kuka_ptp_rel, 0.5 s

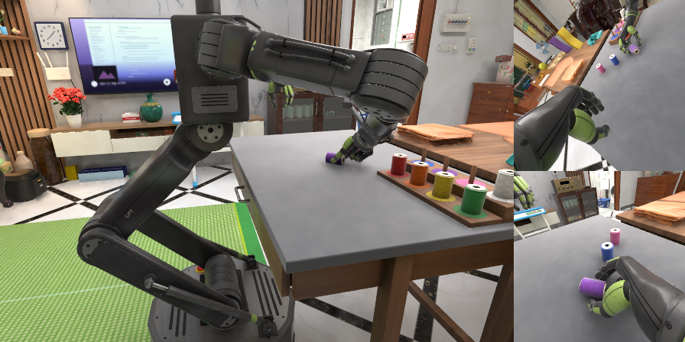R joints 75 45 -104 103 119 -24 1, 397 -24 763, -45 50 -74, 75 66 -1, 44, tips 15 18 124, 23 77 125, 7 77 125, -10 40 66, -22 39 60. L joints 90 112 -90 131 109 -52 -28, 304 356 890, 7 -6 -100, -76 65 -9, 30, tips 15 -25 124, 21 -69 126, 4 -69 125, -12 -69 122, -28 -72 109. Torso joints 313. Base. Camera -14 -855 1041, 16 93 -33, 98 -18 -2

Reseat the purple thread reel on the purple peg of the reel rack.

R: GRIP(32.3)
R: SET_thumb({thumb_x 0.0, thumb_y 3.5, thumb_z -0.4})
R: SET_index({index_x 0.0, index_y -4.4, index_z -0.5})
R: SET_middle({middle_x 0.0, middle_y -4.1, middle_z -0.8})
R: SET_ring({ring_x 0.0, ring_y 0.0, ring_z -0.9})
L: GRIP(29.5)
